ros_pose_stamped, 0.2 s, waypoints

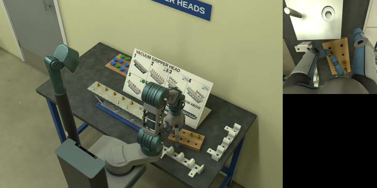R 423 -91 78, 0 0 -100, 69 -73 0, 6, tips 0 -12 157, 98 0 155, 0 13 158, -98 0 155. Base. Camera -600 -693 1579, 54 44 -71, 61 -80 -3
pose: {position: {x: 0.4230, y: -0.0906, z: 0.0775}, orientation: {x: -0.930, y: -0.368, z: -0.001, w: 0.000}}
gripper: {position: 0.0061}
thumb: {thumb_x: 0.0000, thumb_y: -0.0120, thumb_z: 0.1575}
index: {index_x: 0.0983, index_y: 0.0000, index_z: 0.1554}
middle: {middle_x: 0.0000, middle_y: 0.0132, middle_z: 0.1577}
ring: {ring_x: -0.0980, ring_y: 0.0000, ring_z: 0.1552}
base: {forward: 0.0000, left: 0.0000, turn_left: 0.000}

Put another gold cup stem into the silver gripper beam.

pose: {position: {x: 0.4230, y: -0.0906, z: 0.1175}, orientation: {x: -0.930, y: -0.369, z: -0.001, w: 0.002}}
gripper: {position: 0.0000}
thumb: {thumb_x: 0.0000, thumb_y: 0.0006, thumb_z: 0.1505}
index: {index_x: 0.0976, index_y: 0.0000, index_z: 0.1557}
middle: {middle_x: 0.0000, middle_y: -0.0053, middle_z: 0.1471}
ring: {ring_x: -0.0975, ring_y: 0.0000, ring_z: 0.1555}
base: {forward: 0.0001, left: 0.0000, turn_left: 0.000}
